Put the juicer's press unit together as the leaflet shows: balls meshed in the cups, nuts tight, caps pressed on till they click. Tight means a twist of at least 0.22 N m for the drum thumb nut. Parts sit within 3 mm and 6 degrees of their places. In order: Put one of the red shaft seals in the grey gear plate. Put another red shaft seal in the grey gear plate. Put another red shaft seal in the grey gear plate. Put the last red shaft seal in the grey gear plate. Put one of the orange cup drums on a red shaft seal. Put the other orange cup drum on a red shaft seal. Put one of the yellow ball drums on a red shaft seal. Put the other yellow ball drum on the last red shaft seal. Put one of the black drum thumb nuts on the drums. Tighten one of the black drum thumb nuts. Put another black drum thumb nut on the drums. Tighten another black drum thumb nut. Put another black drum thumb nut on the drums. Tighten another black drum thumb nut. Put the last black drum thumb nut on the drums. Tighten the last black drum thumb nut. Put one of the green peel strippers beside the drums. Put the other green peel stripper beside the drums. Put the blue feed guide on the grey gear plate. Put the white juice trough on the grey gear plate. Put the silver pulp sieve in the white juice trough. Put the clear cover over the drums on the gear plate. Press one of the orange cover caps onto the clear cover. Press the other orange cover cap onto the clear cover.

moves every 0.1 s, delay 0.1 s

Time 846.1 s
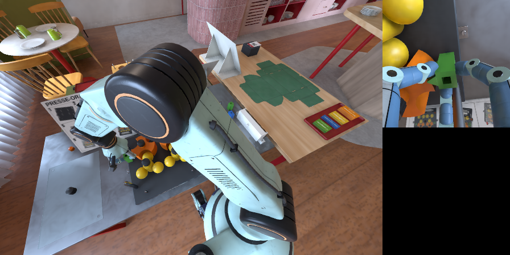C558 R425647302501600500404501528022t500480645i517510644m485508644e491532282

R500506500t501511495i488487492
R500506500t501512494m506497497
R500505500t501511495i489488493m505498498
R501505500t501511495
R501505500
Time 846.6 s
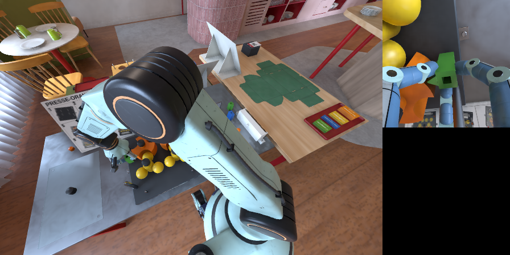C558 R425650302501600500404501528023t500479645i518509644m485509644e490533283

R500505500t501509496i492490495m502500499
R500505500t501510495i491489494m504498498
R500504500t501510495i488487492
R500503500t501506497i493491495m500501500
R500502500t501507497i492491495m501500500
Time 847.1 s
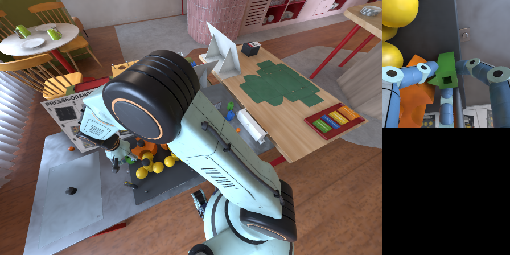C558 R425652302501600500404501528023t500480644i518510644m485509644e489534283

R500502500t501507497i492490495
Rt501509496i490489494m504498498
R500502500t501509496
Rt501509496
R500503500t501509496i489489493m504497498
R500500500t501511495i487487492m507495497
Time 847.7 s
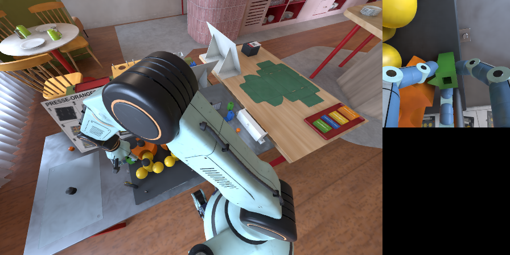C558 R425653302501600500404501528023t500479644i518510644m485509644e488535283

Rt501511495
Rt501512495
Rt501512495m506496497
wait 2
Rt500506497i493493496m503498498
Rt500500499i499500500m501500500
Rt500498500i502501500m498501500
Rt500498500i502501500m498501500
